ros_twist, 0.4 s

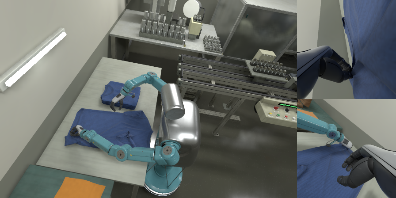R 510 -117 182, -6 27 -96, 86 50 8, 25, tips 15 27 124, 21 66 125, 4 67 125. L 809 92 31, 72 27 -64, -47 86 -17, 0, tips 14 -41 124, 22 -50 126, 5 -47 124. Base. Camera 267 682 1219, 1 -69 -73, -98 -15 13

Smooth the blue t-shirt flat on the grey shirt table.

right_twist: {linear: {x: 0.000, y: 0.000, z: 0.000}, angular: {x: 0.00, y: 0.00, z: 0.00}}
right_gripper: {position: 0.024}
right_thumb: {thumb_x: 0.000, thumb_y: 0.000, thumb_z: 0.000}
right_index: {index_x: 0.000, index_y: 0.000, index_z: 0.000}
right_middle: {middle_x: 0.000, middle_y: 0.000, middle_z: 0.000}
left_twist: {linear: {x: 0.001, y: -0.002, z: -0.003}, angular: {x: -0.01, y: -0.01, z: 0.00}}
left_gripper: {position: 0.000}
left_thumb: {thumb_x: 0.000, thumb_y: 0.000, thumb_z: 0.000}
left_index: {index_x: 0.000, index_y: 0.000, index_z: 0.000}
left_middle: {middle_x: 0.000, middle_y: 0.000, middle_z: 0.000}
cmd_vel: {linear: {x: 0.000, y: 0.000}, angular: {z: 0.000}}
